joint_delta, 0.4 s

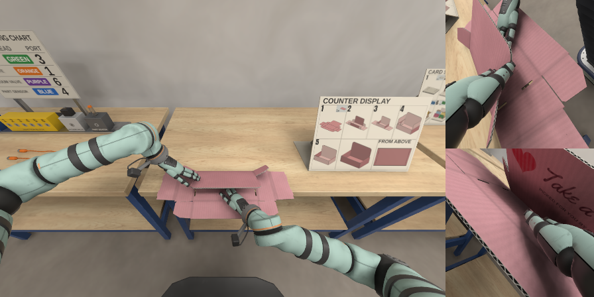R joints 28 36 -57 126 16 -75 85, 392 -28 823, 22 26 -94, 90 30 30, 26, tips 46 87 63, 22 120 81, 4 132 82. L joints 62 62 -52 112 113 -91 5, 432 178 927, -4 30 -95, -14 94 30, 27, tips 46 -87 63, 17 -125 75, 2 -130 84. Torso joints 245. Base. Head 0 37. Camera 140 2 1374, 72 0 -70, 0 -100 0

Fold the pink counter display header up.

R510496499484555480496485t500500500i498485512m497468524 L552495472491539445526480t499500500i517516515m505507507 T499 B500500500
